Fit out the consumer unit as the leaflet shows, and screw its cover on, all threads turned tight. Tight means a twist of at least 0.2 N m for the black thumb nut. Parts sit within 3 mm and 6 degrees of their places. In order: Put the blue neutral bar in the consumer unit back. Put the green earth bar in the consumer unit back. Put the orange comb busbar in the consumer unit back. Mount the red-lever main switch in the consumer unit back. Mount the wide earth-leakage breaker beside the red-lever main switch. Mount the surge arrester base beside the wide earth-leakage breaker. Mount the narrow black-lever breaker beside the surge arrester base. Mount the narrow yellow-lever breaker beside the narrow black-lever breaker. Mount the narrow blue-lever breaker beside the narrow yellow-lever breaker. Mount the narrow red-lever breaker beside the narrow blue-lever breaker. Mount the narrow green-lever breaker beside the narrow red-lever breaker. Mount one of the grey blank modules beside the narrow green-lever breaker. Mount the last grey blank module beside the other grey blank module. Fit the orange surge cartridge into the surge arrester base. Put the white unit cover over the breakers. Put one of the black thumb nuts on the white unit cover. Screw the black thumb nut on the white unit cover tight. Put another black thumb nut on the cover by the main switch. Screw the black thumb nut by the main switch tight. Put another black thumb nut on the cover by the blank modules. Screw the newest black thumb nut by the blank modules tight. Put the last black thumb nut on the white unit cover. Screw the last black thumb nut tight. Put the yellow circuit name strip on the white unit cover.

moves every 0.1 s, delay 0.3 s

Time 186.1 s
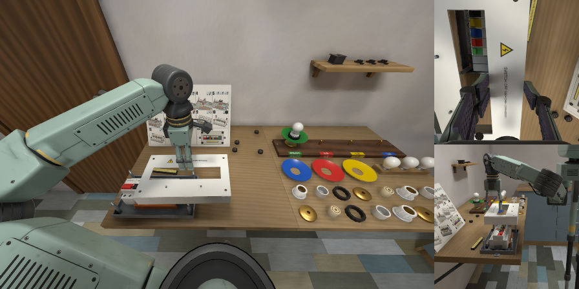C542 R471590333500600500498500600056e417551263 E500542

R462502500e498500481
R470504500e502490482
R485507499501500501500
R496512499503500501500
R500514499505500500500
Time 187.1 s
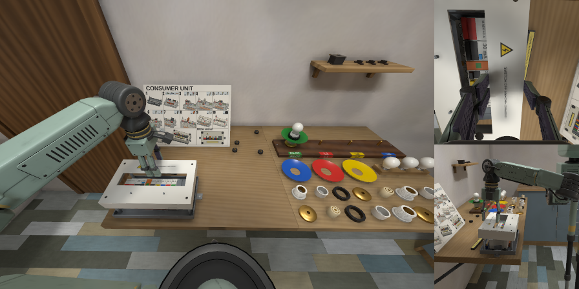C542 R448598332500600509500491600056e414555245 E500542

hold
hold
R500501500
R500503499
R499504499
R499504499
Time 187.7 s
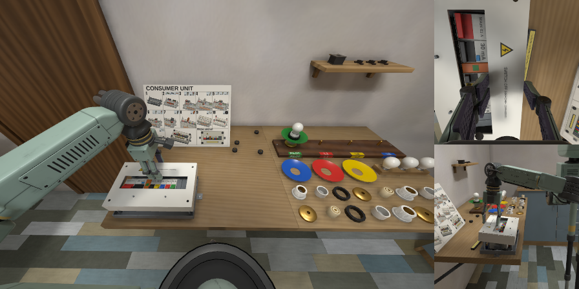C542 R448601332500599511500489599056e414557243 E500542

hold
R500500500
hold
hold
R500500500
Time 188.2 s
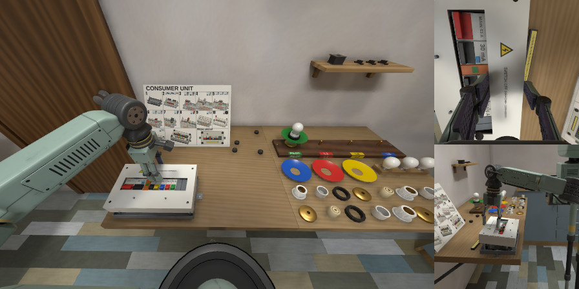C542 R447603332500599511500489599056e413558243 E500542

R500501500
R500503500
R500504500
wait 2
R500501499501500500500
R500501499502500500500
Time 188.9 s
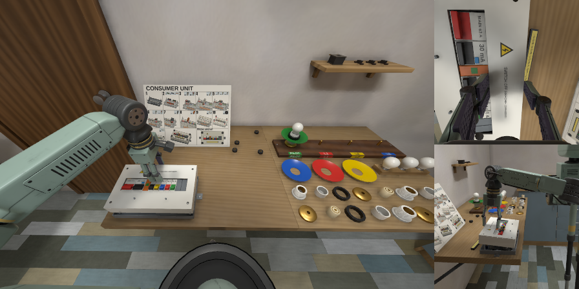C542 R447604332500599510500490599056e413559243 E500542

R500500499502500500500
hold
R500500499501500500500
hold
hold
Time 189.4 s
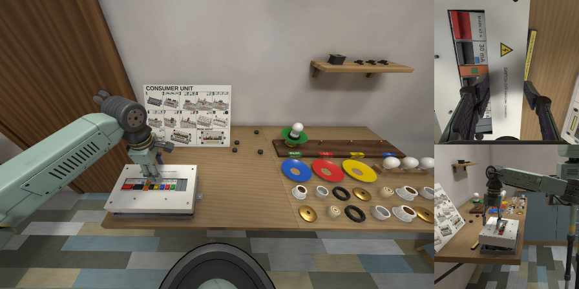C542 R447603331500599513500487599056e413559242 E500542

R500501500
R500501500500500500515
R500501500500500500507
hold
hold
R500499501499500500500
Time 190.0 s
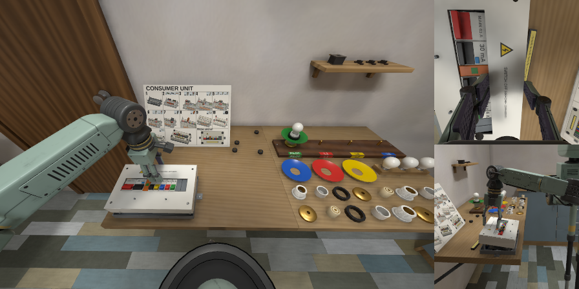C542 R447603331500599514500486599060e413560241 E500542

R500490501493500500500
R500480502487500500500
R500483502490500500500
R500493501
hold
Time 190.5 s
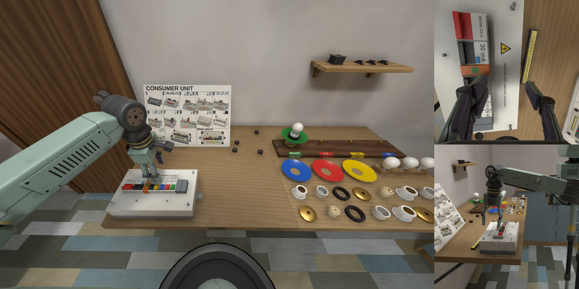C542 R447601332500600507500493600063e414555247 E500542

hold
hold
B500496500
B500488500
B500478500
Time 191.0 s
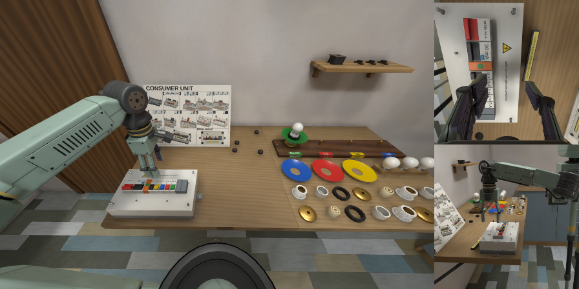C542 R447598332500600500500500600063e415553249 E500542

B500471500
B500466500
B500463500
B500462500
B500465500
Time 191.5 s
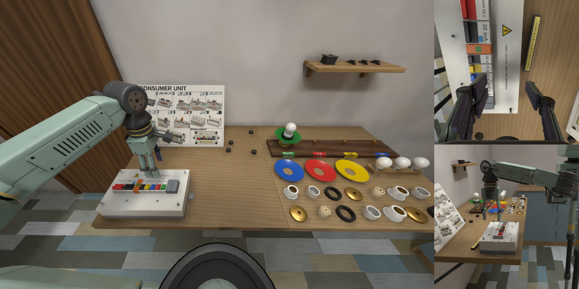C542 R447598332500600501500499600063e415553249 E500542

B500469500
B500476500
B500484500
B500492500
hold
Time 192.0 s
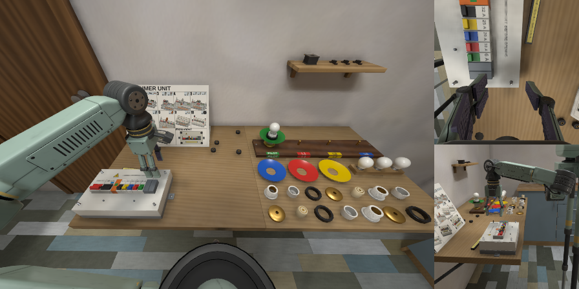C542 R447598332500600501500499600063e414553249 E500542

hold
hold
hold
hold
R516501516500501500475
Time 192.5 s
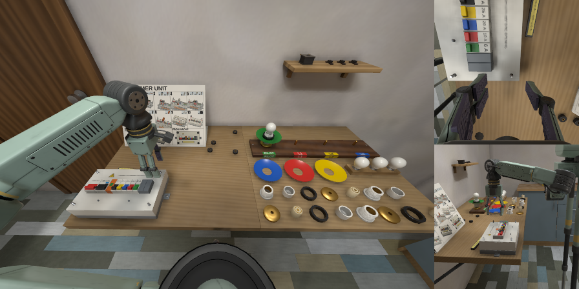C542 R447598332500600501500499600063e415553249 E500542

R533502532500502500500
R541503541500503500500
R540503541500503500500
R539503541
R537505539501502500500
R534509535501503500500
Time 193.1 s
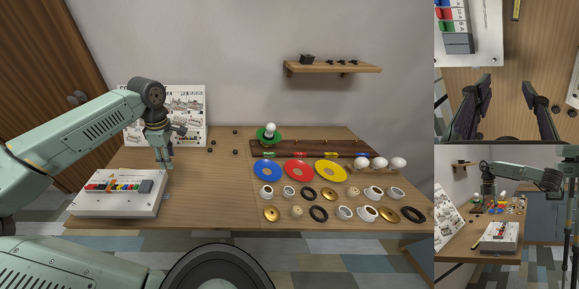C542 R462599347500600500504500600038e419551269 E500542

R531514531501503500500
R529517531501502500500
R529517532501502500500
R529516531501503500500
R528517529
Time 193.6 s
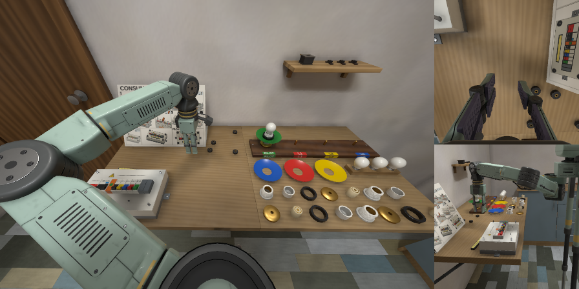C542 R478603364500600500508500600038e428551292 E500542

R520524524
R510530519
R503526511
R501518504501501499500
R500514500
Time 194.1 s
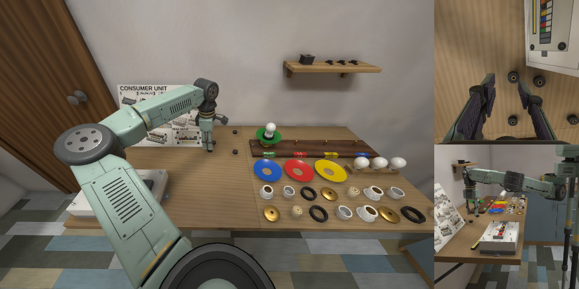C542 R491616379499600500510500599038e437557307 E500542

R499512499500500500500
R500508499
R500503500
hold
hold
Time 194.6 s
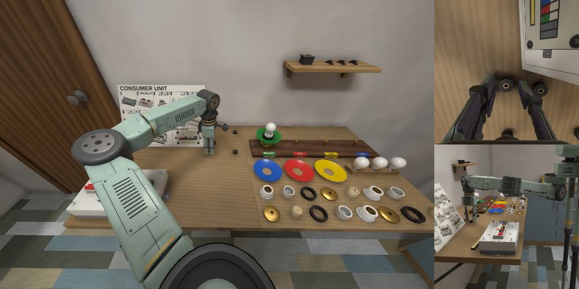C542 R492623380500600500511500599038e437561308 E500542

hold
hold
R500500499500502500462
R499500499500504500500
hold
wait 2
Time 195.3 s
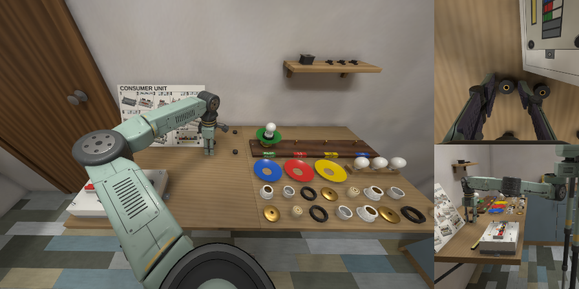C542 R491623380500600500514500599028e437561308 E500542

hold
hold
R500492500
R500484499500497500500
R499476498500481500500
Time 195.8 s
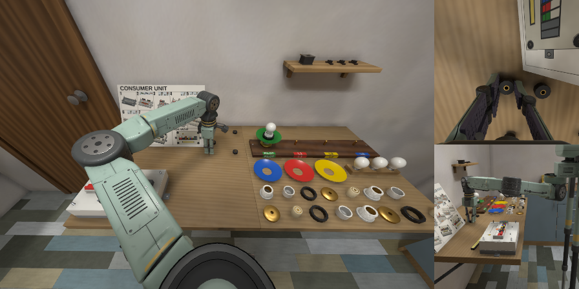C542 R491623380500600500515500599024e437561308 E500542

R497472496500464500500
R493470490500454500500
R489472484500452500500
R486478481500452500500e490485480
R485484480499451500500e487494481
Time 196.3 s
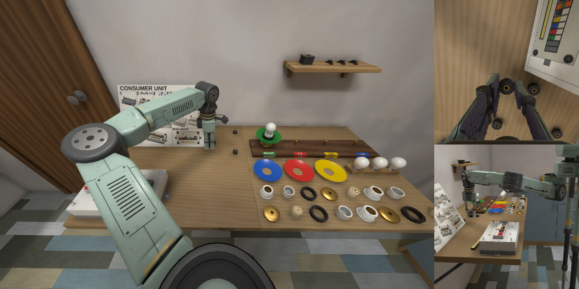C542 R490611378500600501470499595024e437553304 E500542

R484489480499451500500
R482492480499452500500e486498480
R480494480500452500500e485501477
R477495479500451500500e486498474
R477495479499451500500e486501475
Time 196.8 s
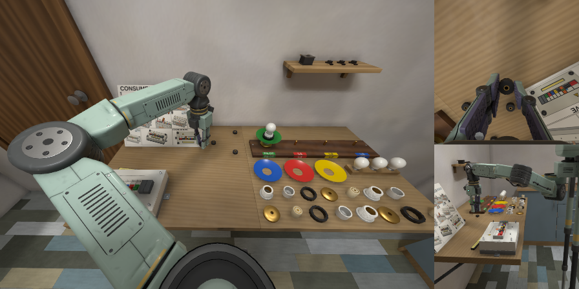C542 R482603367499600500407499537024e430548293 E500542

R477495479499451500500
R475497479500451500500e489496471
R474497477500451500500e487503471
R474497476500451500500
R474498477499451500500e493492467
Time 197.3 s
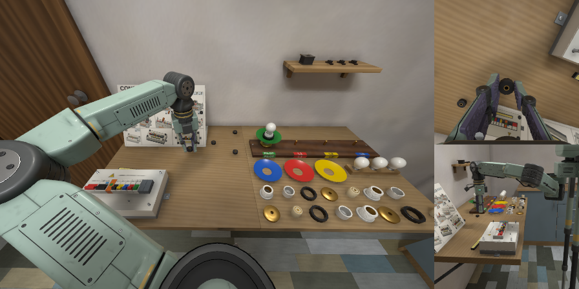C542 R469600356499600500413499451024e423546279 E500542

R475499477499452500500e492502471
R475500477499451500500e492504470
R474501476499452500500
R474501476500451500500e494503468
R479504480500451500500e494506474
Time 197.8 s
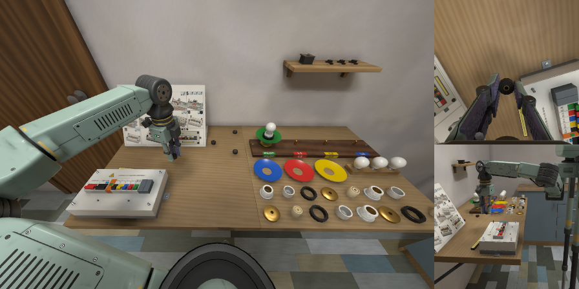C542 R456599343500600500484500401024e418546262 E500542

R486507486500455500500
R494509493499472500500
R500508498
R500506500
R500502500
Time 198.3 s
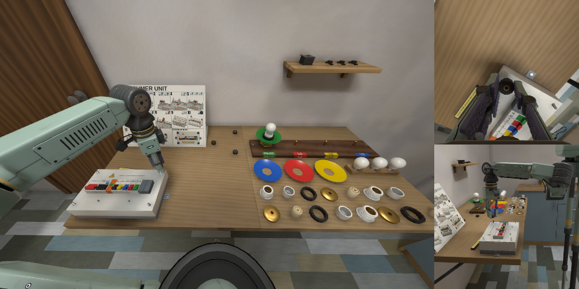C542 R447602334501600500558499419024e417546249 E500542

hold
hold
R499502500500494500500
R499503500500488500500
R500503500500487500500
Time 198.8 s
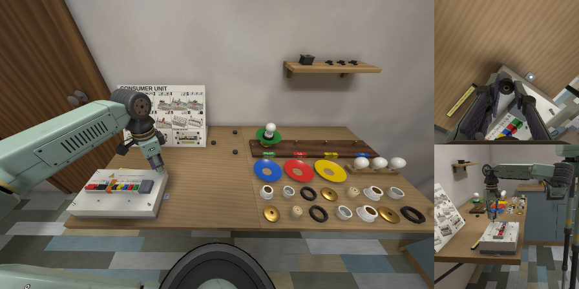C542 R447603334501600500559499419024e417547249 E500542

R500503500500489500500
R500504500500493500500
R500504500
R500504500
R501503500
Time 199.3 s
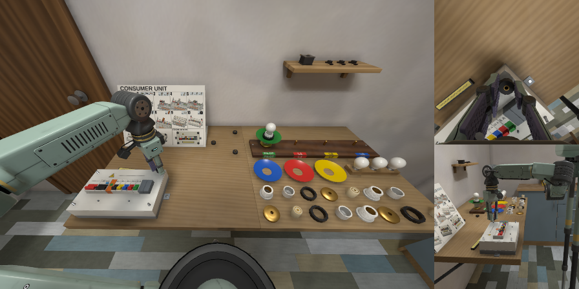C542 R447605334501600500572499431024e418545249 E500542

hold
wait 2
R500502500
R500503500
R500504500
R501503500
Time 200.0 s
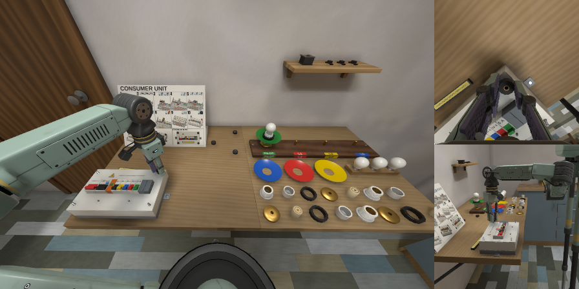C542 R447606334500600499573499431024e418545249 E500542

hold
R500504501
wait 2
R501503501500507500500
R501503501500517500500e496511502
R501503501500531500500
R501503501500542500500
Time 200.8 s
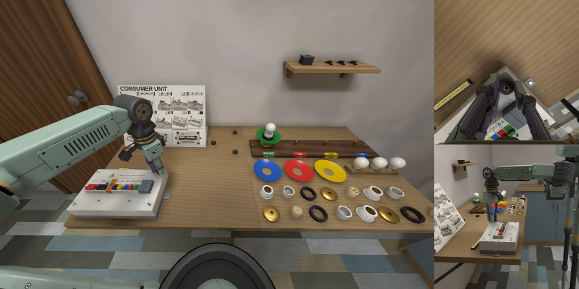C542 R447607334500600499568499426024e417546249 E500542

R501503500500547499500
R501503500500549499500
R501503500500549499500
R501503501500550500500
R501503501500550500500e495520505
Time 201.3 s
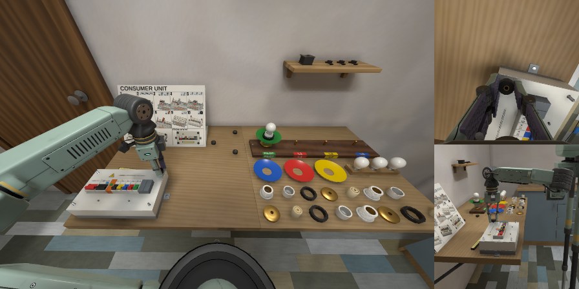C542 R447607334500600499497499400024e415553251 E500542

R501503500500549499500
R501503500500549499500e499504500
R501503500500549500500e501498499
R501503500500549500500
R501503500499549500500e500503500
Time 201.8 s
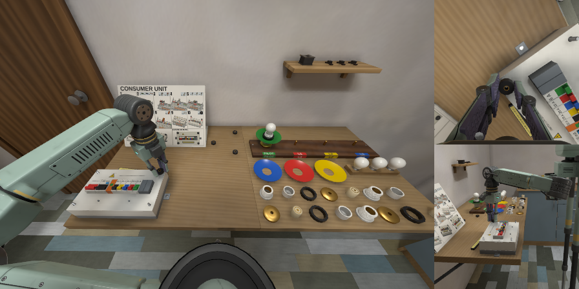C542 R447607334499600500426499432024e413560252 E500542

R501503500499549500500e500497499
R501503500500548499500
R501503500500549499500e498506501
R501503500499546500500e501496499
R501503500499529500500
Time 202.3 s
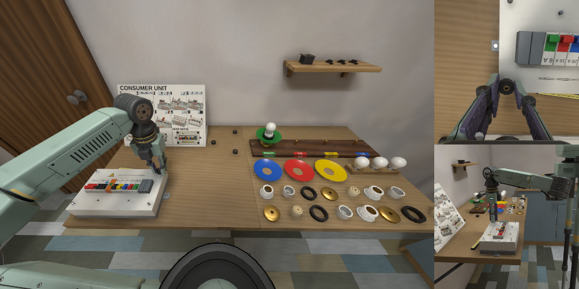C542 R447607334499600501403499523024e413561252 E500542

hold
hold
hold
R501503500500520499500
R501503500500539499500
